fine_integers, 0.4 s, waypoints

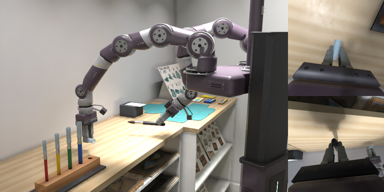R 394 94 943, 54 45 -71, -64 77 0, 16. L 456 479 920, -5 -2 -100, -35 94 0, 21. Base. Camera -740 1174 1396, 74 -64 -20, -65 -76 0
39372,9374,94265,-8166,22410,3377,1605,45613,47906,91967,5474,-30379,190,2132,0,0,0

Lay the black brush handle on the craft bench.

39323,9357,94292,-8152,22382,3390,0,45065,49350,89092,5467,-30410,126,1740,47,-23,0
